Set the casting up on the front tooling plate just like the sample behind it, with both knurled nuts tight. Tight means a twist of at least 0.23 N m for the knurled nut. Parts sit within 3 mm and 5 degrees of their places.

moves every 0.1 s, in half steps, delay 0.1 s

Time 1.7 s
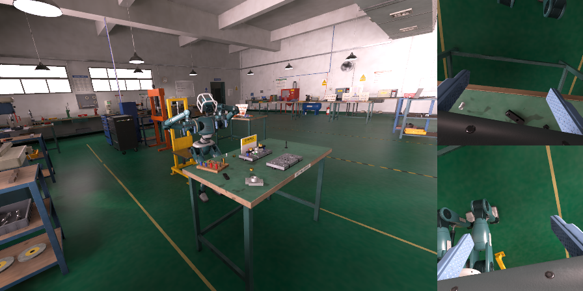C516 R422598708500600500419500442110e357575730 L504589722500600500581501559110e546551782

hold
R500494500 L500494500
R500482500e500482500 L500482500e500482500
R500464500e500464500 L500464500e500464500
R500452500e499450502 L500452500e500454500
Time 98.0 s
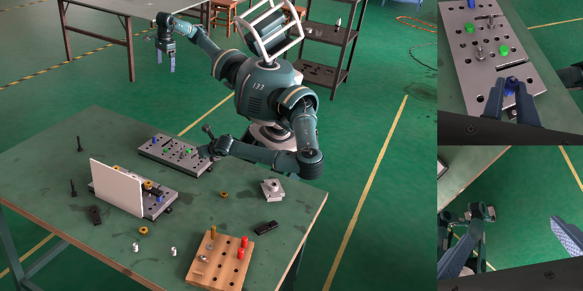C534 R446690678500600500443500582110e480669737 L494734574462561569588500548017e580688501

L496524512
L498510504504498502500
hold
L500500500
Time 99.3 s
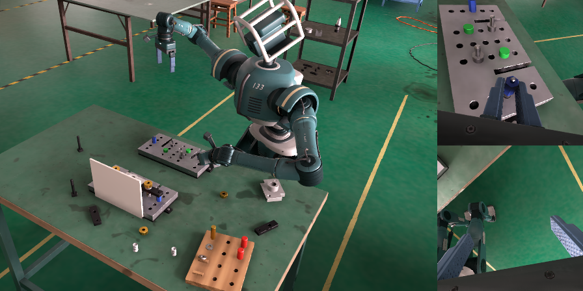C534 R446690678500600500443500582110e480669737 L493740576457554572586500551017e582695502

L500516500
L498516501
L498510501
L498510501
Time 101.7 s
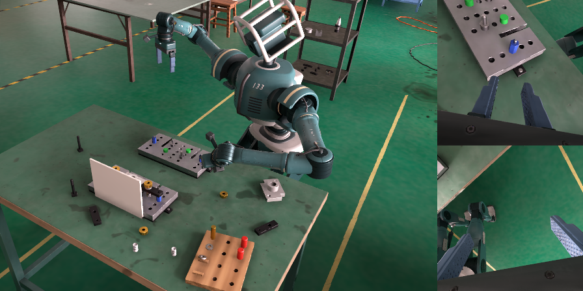C534 R446690678500600500443500582110e480669737 L503733551478573565595501531034e588687501

L544502389470528492500
L543502387469528495500
L543502384469528495500
L543500384469526497500e508480501
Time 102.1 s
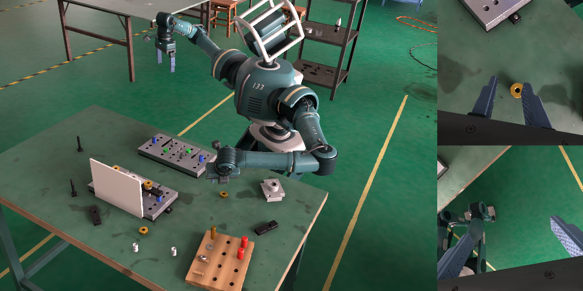C534 R446690678500600500443500582110e480669737 L512733527493585552599501512034e590684501

L542500383469526497500
L541500384468528500500
L539502385468528500500
L541504384470528502500
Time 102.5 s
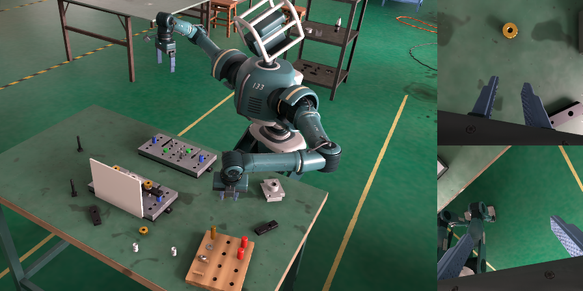C534 R446690678500600500443500582110e480669737 L520733503501595532600501492034e592681501

L540506386471526503500
L541506384470528506500
L537506389470526506500
L530514411475522506500
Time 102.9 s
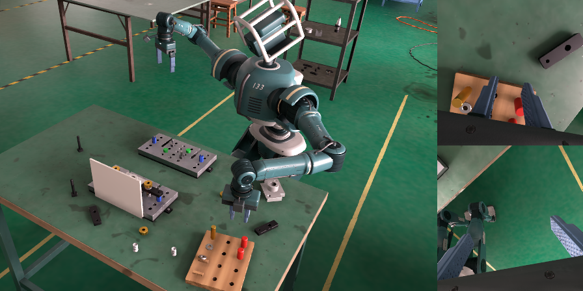C534 R446690678500600500443500582110e480669737 L528733479502599512596501473034e596680501

L520522435482516505500
L512518465490508502500
hold
L499502498
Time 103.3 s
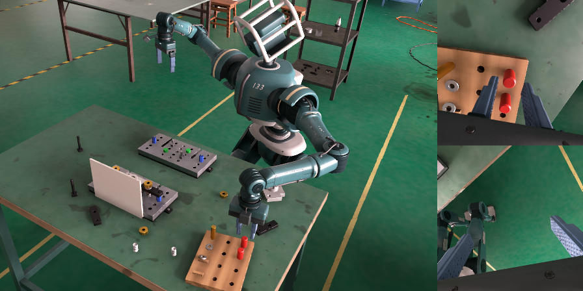C534 R446690678500600500443500582110e480669737 L532737467500600500593500464034e599681502

hold
L500502500
L499516498e501496502
L499534496
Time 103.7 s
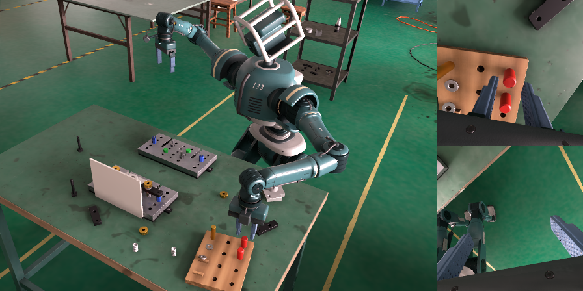C534 R446690678500600500443500582110e480669737 L532737467500600500593500464034e599681502

L498538497
L500534500
L502520499
L502508499
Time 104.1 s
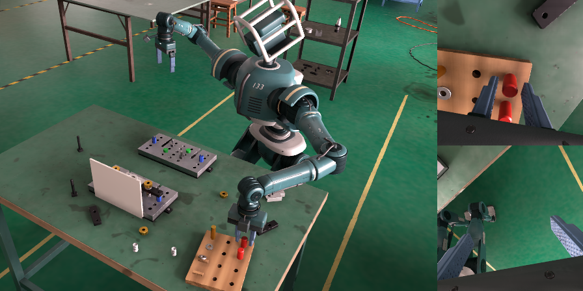C534 R446690678500600500443500582110e480669737 L532744466500600500593500464034e598682502

hold
L500500500501500502466
hold
hold
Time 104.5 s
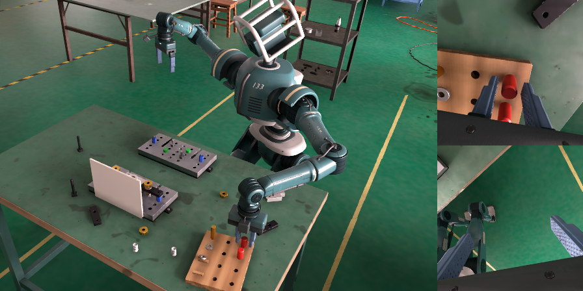C534 R446690678500600500443500582110e480669737 L532745466500600501593501464029e598683502

hold
hold
hold
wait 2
L501476502
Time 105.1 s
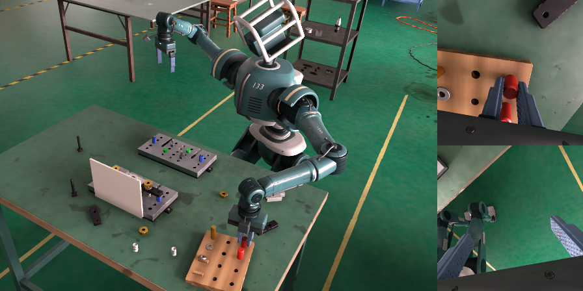C534 R446690678500600500443500582110e480669737 L532745466499600501593501464019e598683502

L497452507
L483434529
L467432557
L454442577
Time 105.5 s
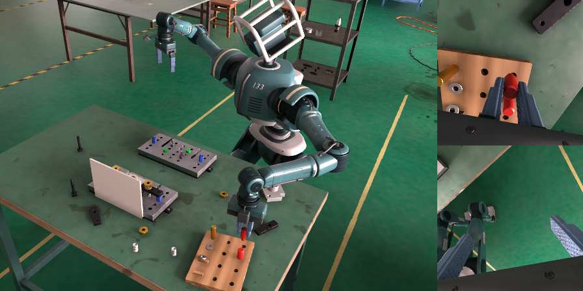C534 R446690678500600500443500582110e480669737 L530735470499600500593501464019e599681502

L448458586
L445474592
L441482597500500500500e459482497
L442490599500498500500
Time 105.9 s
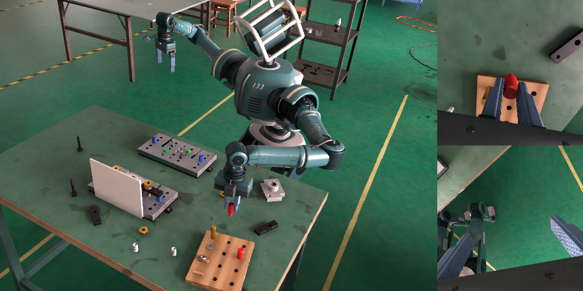C534 R446690678500600500443500582110e480669737 L519727489500600500593500464019e594678501

L442494602
L444498601
L442500599
L443500596
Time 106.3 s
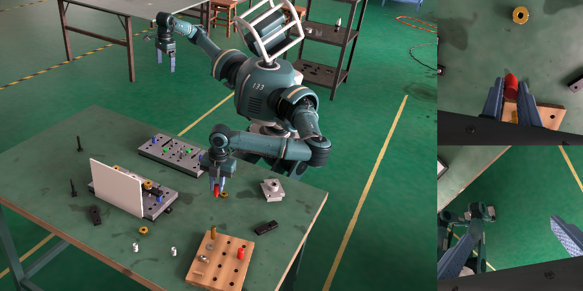C534 R446690678500600500443500582110e479669737 L507726510500600500594500465019e583676501

L443500596
L443502596e423488515
L442502599500498500500
L444500598
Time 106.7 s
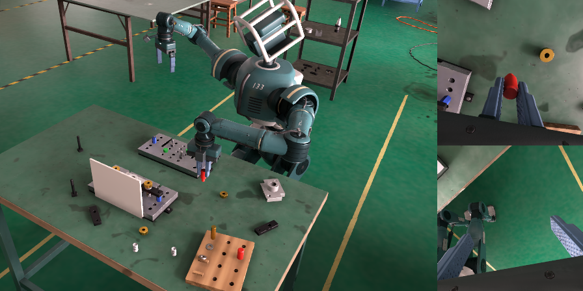C534 R446690678500600500443500582110e479669737 L495726531500600500594500465019e567674503

L446500597
L441502597
L440504598
L440506598
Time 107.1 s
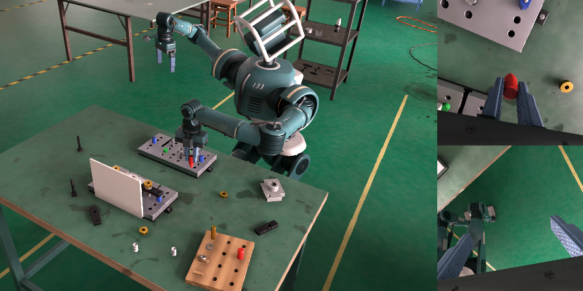C534 R446690678500600500442500582110e480669737 L483727551500600500594500466019e549673510

L444508595501498502500e424496558
L452520585
L460532572
L474542543
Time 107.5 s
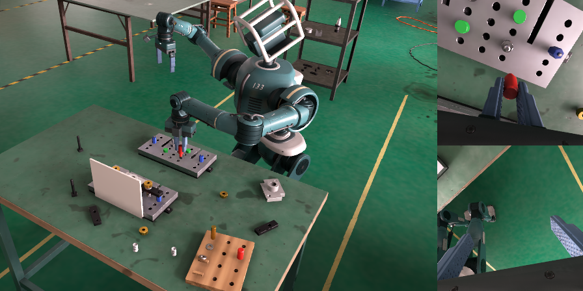C534 R446690679500600500443500582110e479669737 L472730571500600500594500467019e532673523

L488544518
L497530502
hold
hold
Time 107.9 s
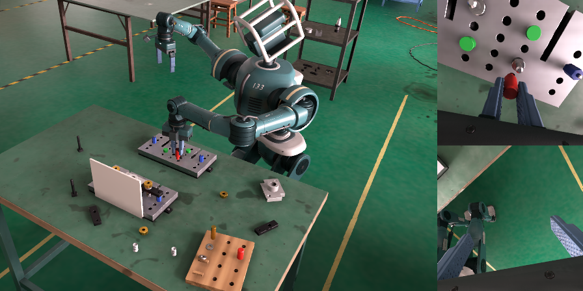C534 R446690678500600500443500582110e479669737 L469737575500600500594500467019e527677527

hold
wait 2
L502500496
L503502493
hold
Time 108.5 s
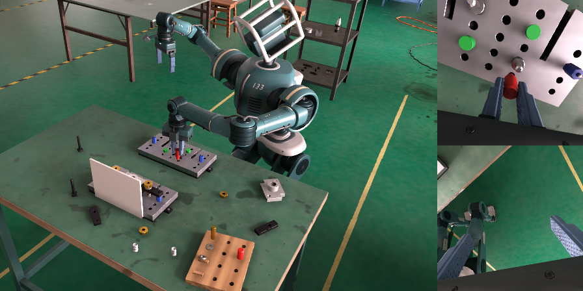C534 R446690678500600500443500582110e479669737 L470737574500600500594501467019e527677527

L502502499
L501502502
L500504500
L500506500
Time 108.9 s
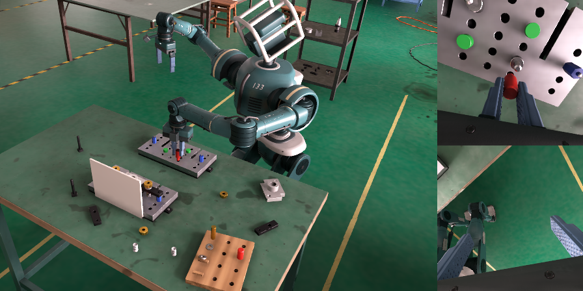C534 R446690678500600500443500582110e479669737 L470738574500600500594500467019e528678526

L500510500
L500510500
L502510499
L500510497
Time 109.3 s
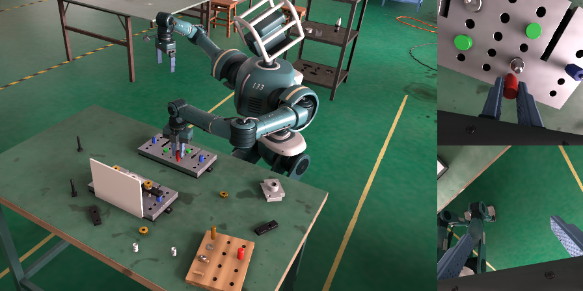C534 R446690678500600500443500582110e479669737 L470740574500600500594501467019e527678526

L500510497
L500510497
L500510497
hold
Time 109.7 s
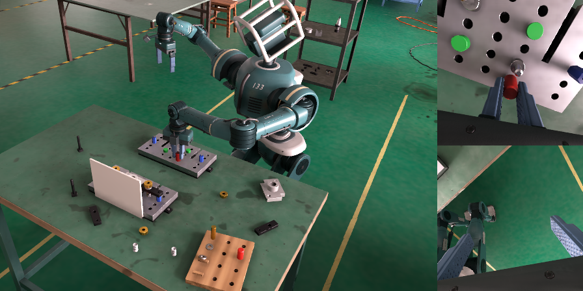C534 R446690678500600500443500582110e479669737 L470742574499600501594501467019e528680526

hold
hold
L500500497499500498514
L500500497499500498511
hold
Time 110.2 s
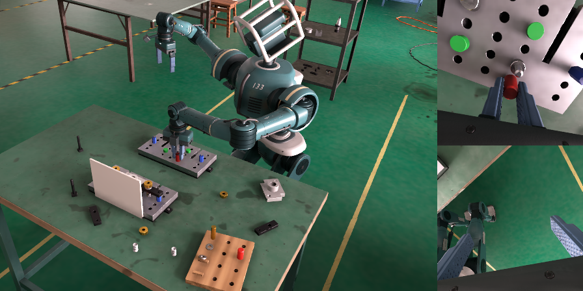C534 R446690678500600500443500582110e479669737 L470742574500600501594501467019e528680526

L501500502498500501500
L501488502
L500466500
L508450480500496500500
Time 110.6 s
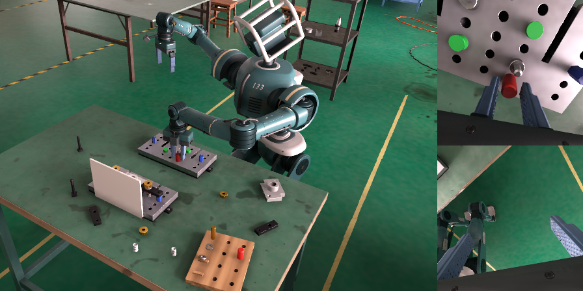C534 R446690678500600500443500582110e479669737 L470742574500600500594500467030e528680526

L520450449500490500500
L535464422500486500504
L548486408502484499500
L553498402502482499500
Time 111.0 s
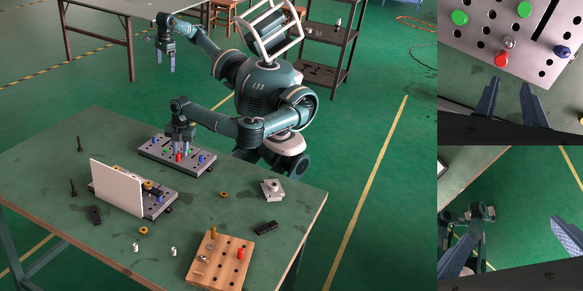C534 R446690678500600500443500582110e479669737 L474732564499600500596501472032e534675520

L554500399500482500500
L552500400499482498500e578498458
L549500400499482498500e580494464
L546502399500482500500
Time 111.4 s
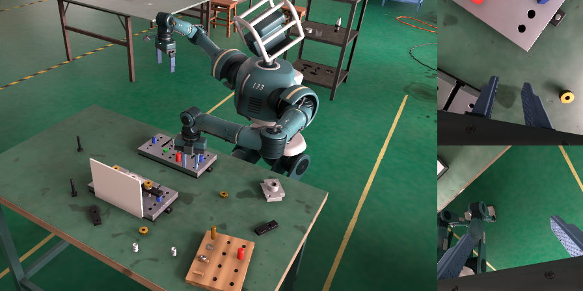C534 R446690678500600500443500582110e479669737 L485732543499600500599501485034e552675509

L547502396500482500500
L550504397499482498500
L552502400499482498500
L553500402500480500500
